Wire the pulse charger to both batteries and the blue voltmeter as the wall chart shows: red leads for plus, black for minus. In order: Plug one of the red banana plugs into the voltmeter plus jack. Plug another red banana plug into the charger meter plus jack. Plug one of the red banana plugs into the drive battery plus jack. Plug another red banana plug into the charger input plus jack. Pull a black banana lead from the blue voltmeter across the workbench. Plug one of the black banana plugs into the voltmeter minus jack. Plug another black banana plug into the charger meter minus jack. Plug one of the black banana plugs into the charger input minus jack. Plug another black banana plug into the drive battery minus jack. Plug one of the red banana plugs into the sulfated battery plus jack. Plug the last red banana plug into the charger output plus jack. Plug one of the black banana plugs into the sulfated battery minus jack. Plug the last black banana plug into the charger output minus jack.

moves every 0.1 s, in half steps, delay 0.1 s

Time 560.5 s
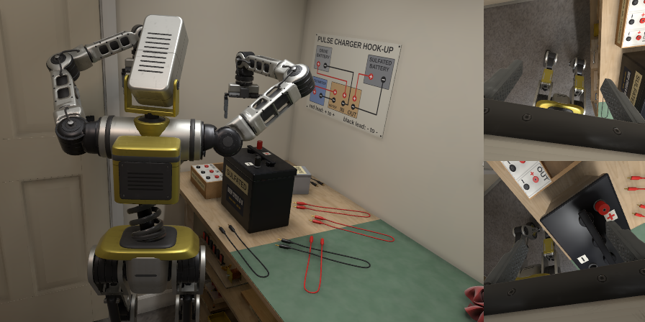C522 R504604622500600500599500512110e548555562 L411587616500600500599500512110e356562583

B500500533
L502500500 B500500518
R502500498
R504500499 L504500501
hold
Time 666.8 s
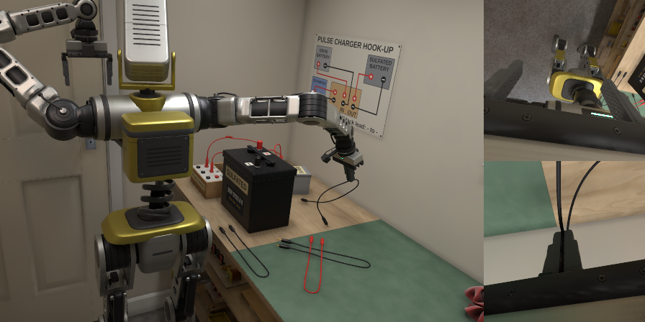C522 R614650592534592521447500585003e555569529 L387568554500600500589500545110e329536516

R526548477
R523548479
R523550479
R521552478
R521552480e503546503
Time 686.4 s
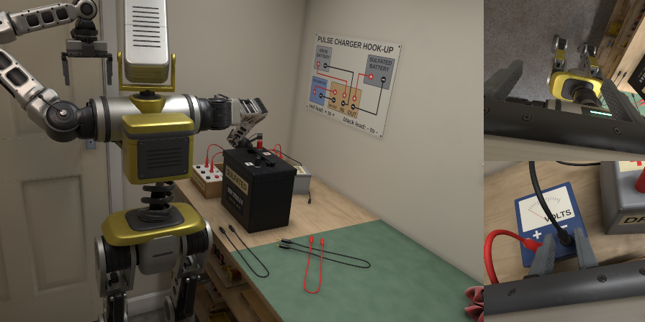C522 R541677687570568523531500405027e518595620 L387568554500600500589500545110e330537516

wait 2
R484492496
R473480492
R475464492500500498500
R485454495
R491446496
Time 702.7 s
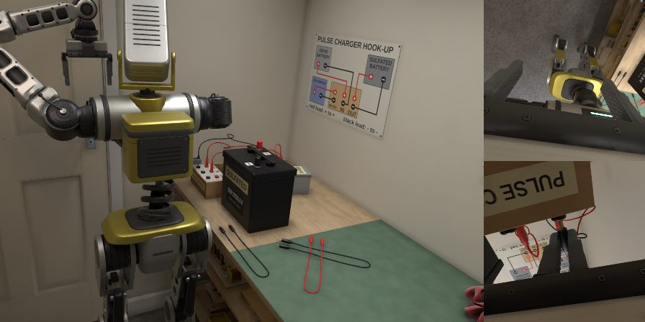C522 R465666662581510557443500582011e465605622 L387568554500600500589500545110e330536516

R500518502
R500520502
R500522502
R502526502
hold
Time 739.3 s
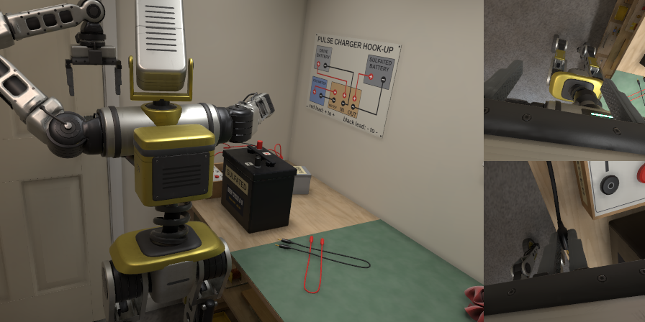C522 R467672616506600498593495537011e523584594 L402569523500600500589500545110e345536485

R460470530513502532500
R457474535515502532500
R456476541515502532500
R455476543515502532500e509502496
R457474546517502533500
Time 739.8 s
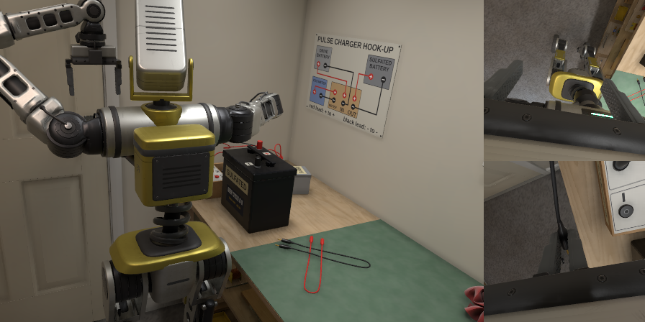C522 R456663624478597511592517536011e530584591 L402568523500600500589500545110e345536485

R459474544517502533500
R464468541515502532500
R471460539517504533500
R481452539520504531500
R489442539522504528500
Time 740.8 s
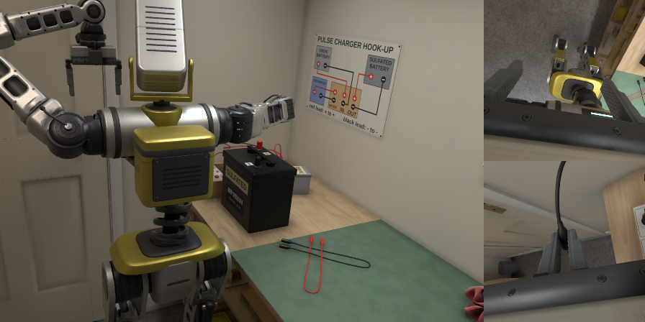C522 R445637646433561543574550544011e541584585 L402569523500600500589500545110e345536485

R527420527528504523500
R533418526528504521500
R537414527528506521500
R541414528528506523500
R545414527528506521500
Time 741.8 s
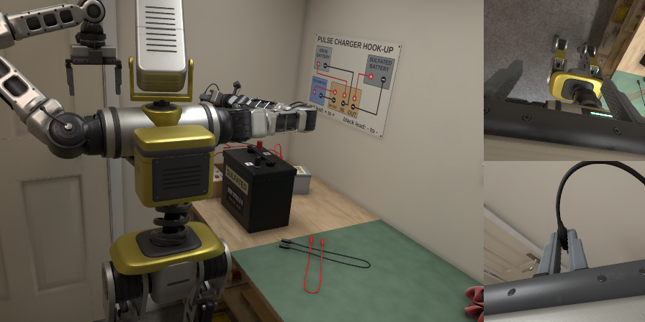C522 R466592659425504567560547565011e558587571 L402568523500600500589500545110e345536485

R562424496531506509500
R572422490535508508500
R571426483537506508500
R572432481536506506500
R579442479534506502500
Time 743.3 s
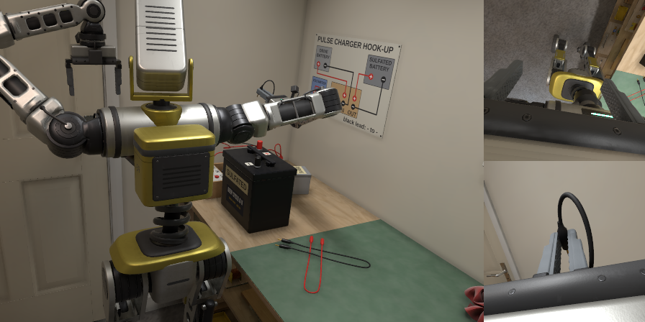C522 R525583652433470568571504571011e569568550 L402568523500600500589500545110e345536485

R561576495488510491500
R561576493488510489500
R564574490489510487500
R563574485486508489500
R564570482486508489500
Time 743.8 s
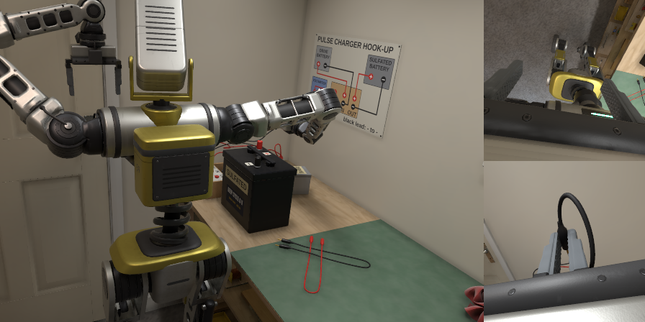C522 R542604651437484576577503564011e569570551 L402568523500600500589500545110e345536485

R565568478487508487500
R568568472487508485500
R569564468487508485500
R558554472489508487500
R544538479492506490500
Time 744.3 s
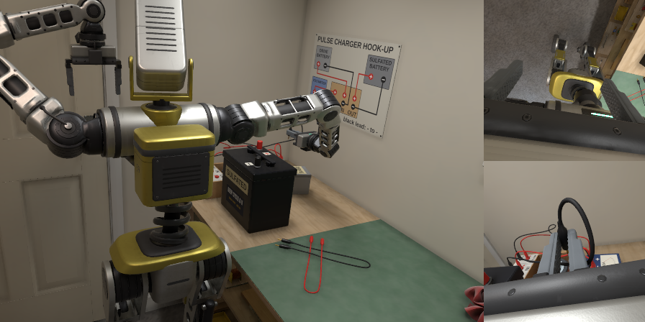C522 R559622644442501581581502558011e569571552 L402568523500600500589500545110e345536485

R528522486495504495500
R513508495497502497500
hold
hold
R504498499
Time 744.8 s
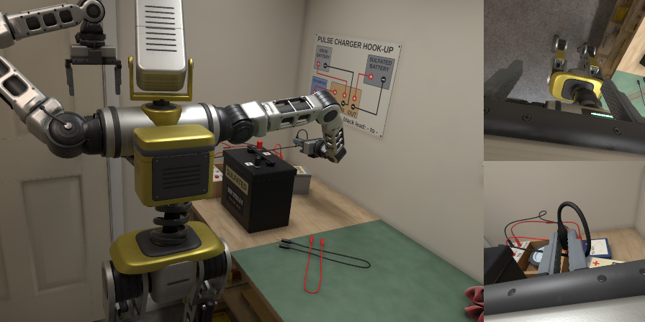C522 R565628641444508583583501556011e569572553 L402568523500600500589500545110e345536485

hold
hold
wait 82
B503500500
B514500500
B530500500
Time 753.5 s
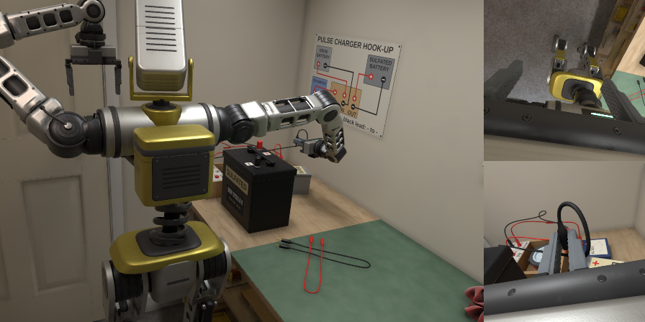C522 R565628642444508583583500556011e569572553 L402568523500600500589500545110e345536485

B543500500
B546500500
B540500500
B526500500
hold
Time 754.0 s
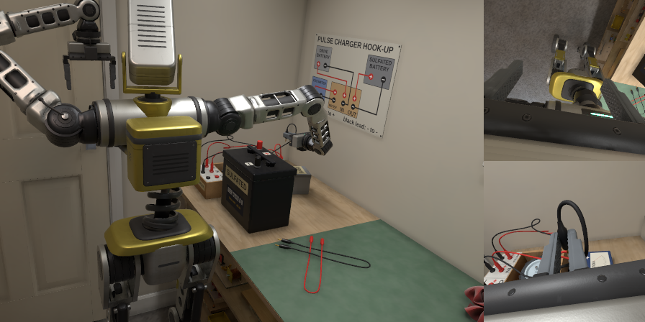C522 R556628661445508583583500555011e560572571 L392569543500600500589500545110e336536503

hold
hold
hold
hold
hold
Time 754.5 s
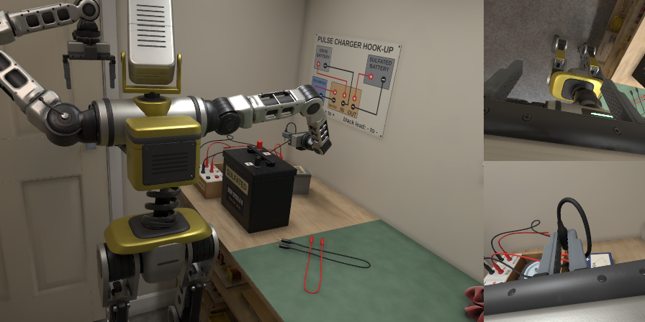C522 R556628661445508583583500555011e559572573 L392568543500600500589500545110e335536505

hold
hold
hold
R502512490500496500500
R507524479500490500500
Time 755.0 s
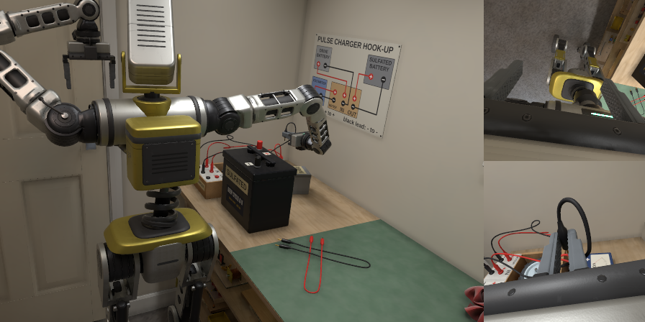C522 R556628661444508583583500556011e559572573 L392568543500600500589500545110e335536505

R508538473500486500500
R508546475500484500500
R504552480500482500500
R501554488500484500500
R495556493500486500500
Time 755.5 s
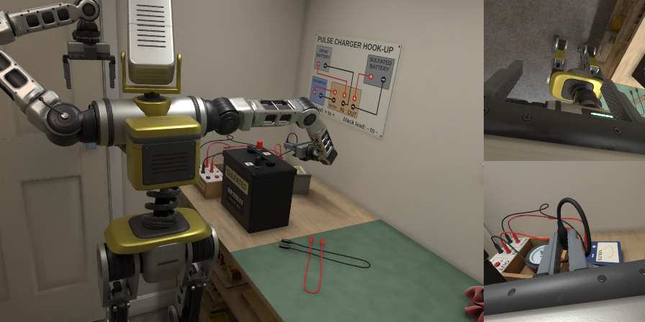C522 R557639655433508574574500567011e558583576 L392568543500600500589500545110e335536505

R495552497500488500500
R494542499500492500500
R496530501500496500500
R498516502500498500500
hold
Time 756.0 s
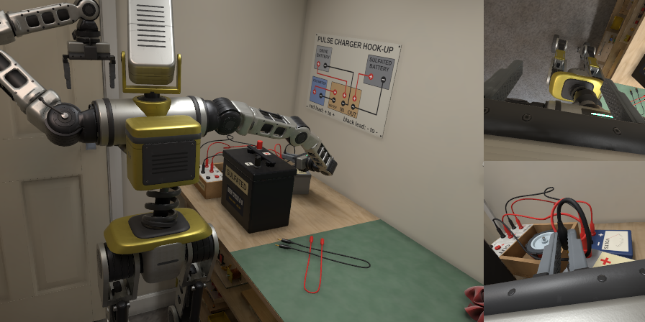C522 R556651654427508568568500573011e553602580 L392568543500600500589500545110e335536505

R500500500
hold
hold
hold
R502500500500508500500
R502502500500516500500
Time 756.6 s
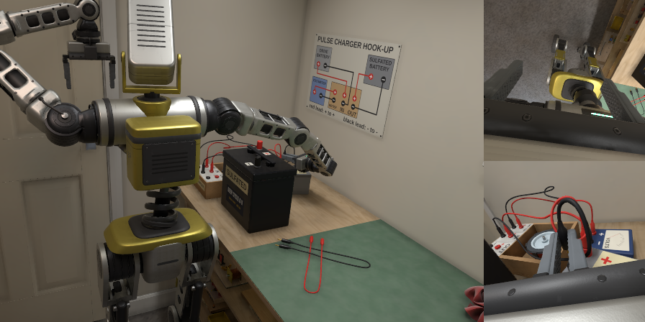C522 R556651654427508568568500573011e553602580 L392568543500600500589500545110e335536505

R500504502500520500500
R500508502500522500500
R502510500500520500500
R502512500500516500500
R500512500500512500500
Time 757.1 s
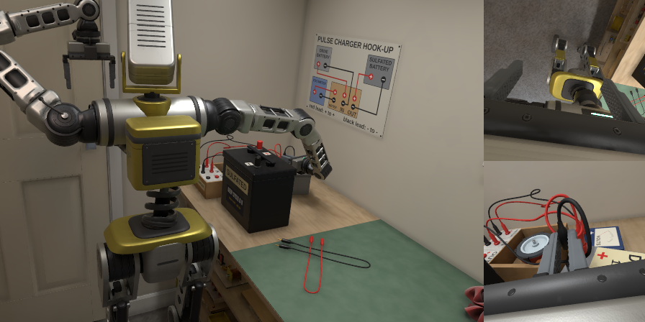C522 R556653655441508581581500559011e556592578 L392568543500600500589500545110e335536505

R500510500500508500500
R500506500
hold
hold
hold
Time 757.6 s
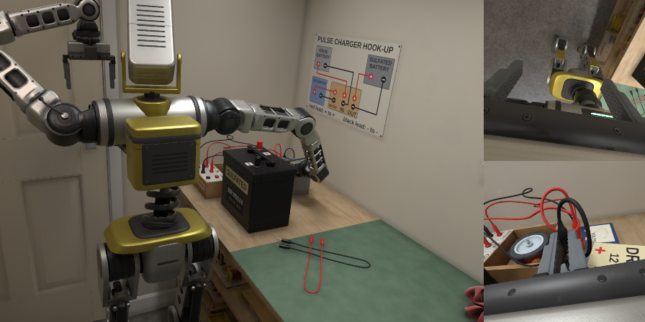C522 R556654655445508583584500555011e556592578 L392568543500600500589500545110e335536505

R498502500
R498504498
R500508498
R500508500
R500508500
R500508500500502500500
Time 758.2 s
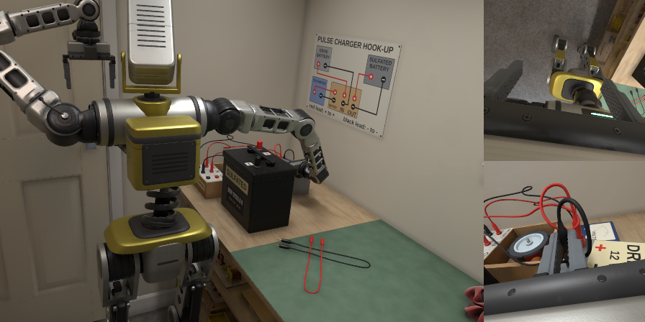C522 R556656654445508583584500555011e556594578 L392568543500600500589500545110e335536505

R500506500
hold
hold
hold
R500508498
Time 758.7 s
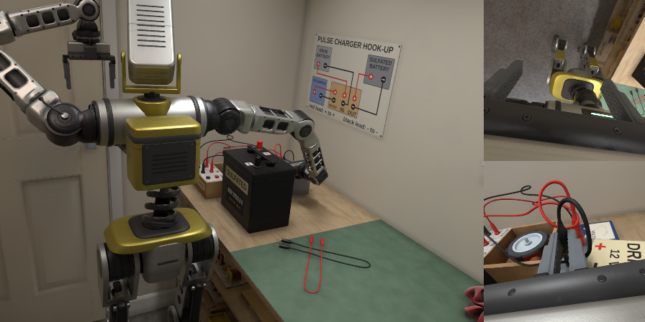C522 R556657655446508584584500554011e556595578 L392568543500600500589500545110e335536505

R500516498
R500520498
R500520498
R500522498
R500526498
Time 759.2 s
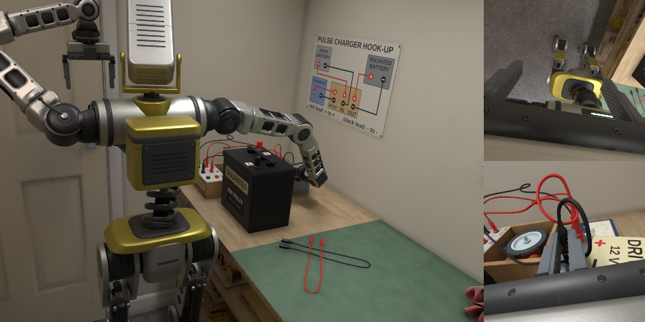C522 R556659655446506584584500554011e555598578 L392568543500600500589500545110e335536505

R500526498
hold
hold
hold
R500514498
R500508498
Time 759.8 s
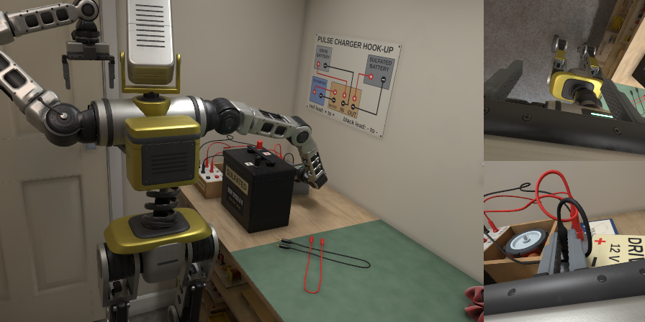C522 R556660655446506584584500554011e554600578 L392569543500600500589500545110e335536505

R500504498
R500500498
R500498498
hold
hold
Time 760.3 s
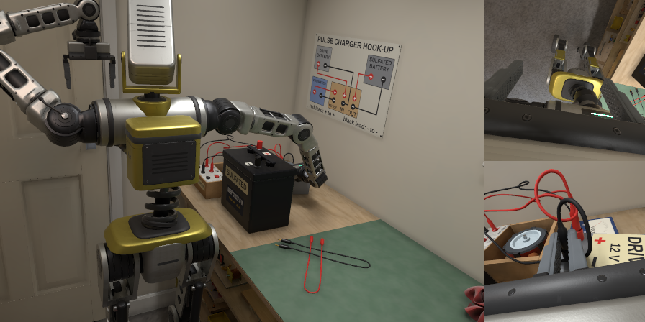C522 R556660655446508584584500554011e555598578 L392568543500600500589500545110e335536505

R500498498500498500514
R500498498500498500509
R500498498500500500500
hold
hold
hold
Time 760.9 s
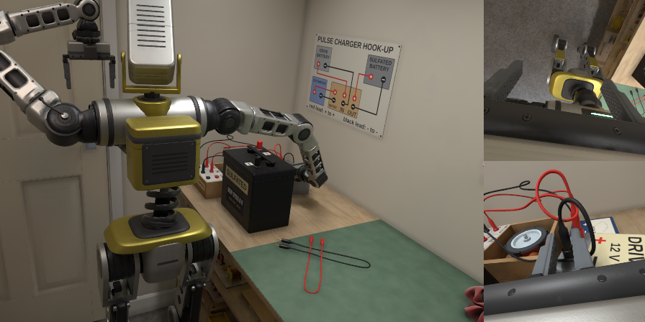C522 R556660654446508584584500554020e555598578 L392568543500600500589500545110e335536505

R506500491
R513500480
R521498470500502500500
R525494463
R525486461
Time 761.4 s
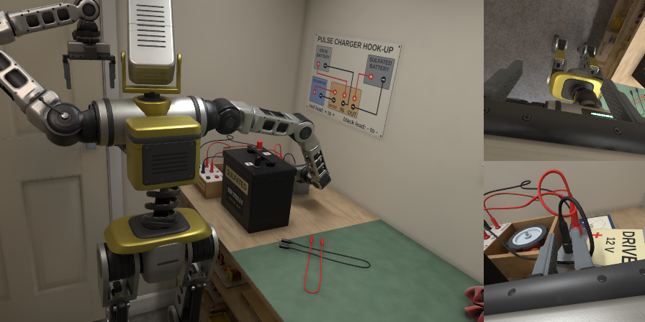C522 R559659650446508584584500554020e556597577 L392568543500600500589500545110e335536505

R523482462
R519484471
R513490480
R509494490
hold
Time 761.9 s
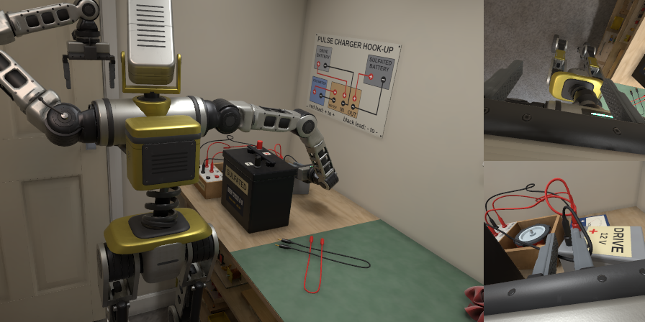C522 R564656642446508584584500554020e557592576 L392568543500600500589500545110e335536505

hold
hold
R498502491495500497500
R494502482488500491500
R493502478484500490500
R491502475484500490500
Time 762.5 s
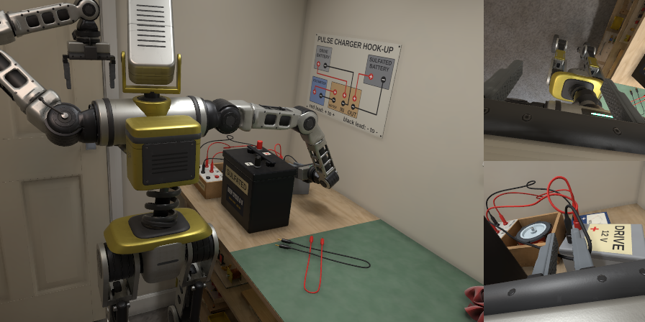C522 R563655640446513583584500554020e558588576 L392568543500600500589500545110e335536505

R489502475484500488500
R491502477484500488500
R492500482485500493500
R495500487489498493500
R497500493495498497500
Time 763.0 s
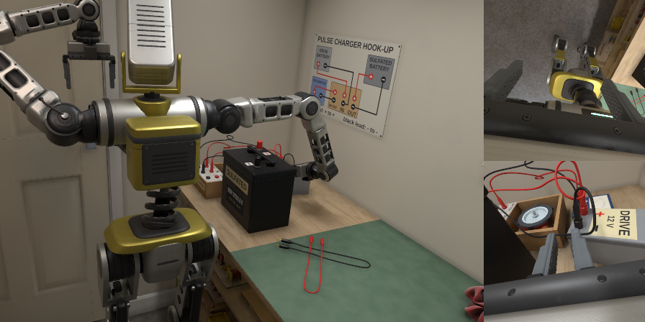C522 R561656634449529581584500554020e558576576 L392568543500600500589500545110e335536505

hold
hold
hold
B499500500
B494500500
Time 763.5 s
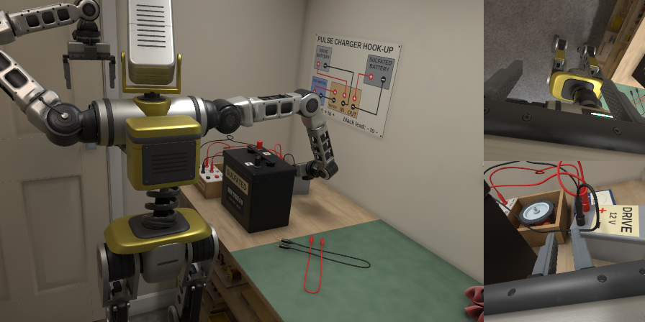C522 R561656633449532580584500554020e558575576 L392568543500600500589500545110e335536505

B486500500
B475500500
B464500500
B455500500
B448500500
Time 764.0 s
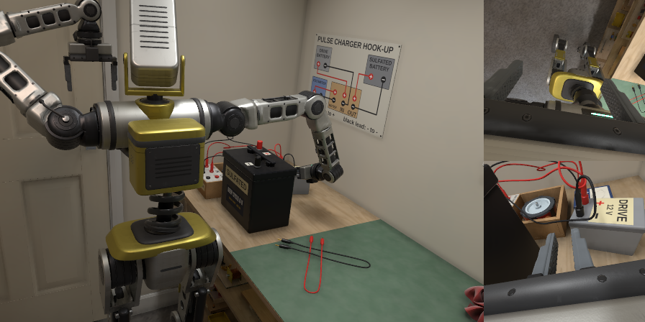C522 R565656625449532580584500554020e562575567 L396569535500600500589500545110e340536496

B442500500
B437500500
B433500500
B432500500
B432500500
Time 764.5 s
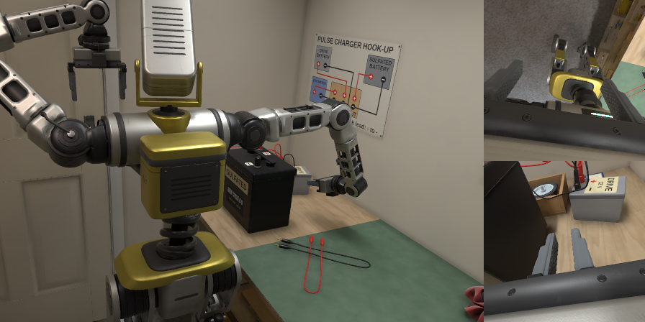C522 R580656596449532580584500554020e576575538 L411568506500600500589500545110e354536468

B434500499
B438500499
B443500500
B449500500
B457500500
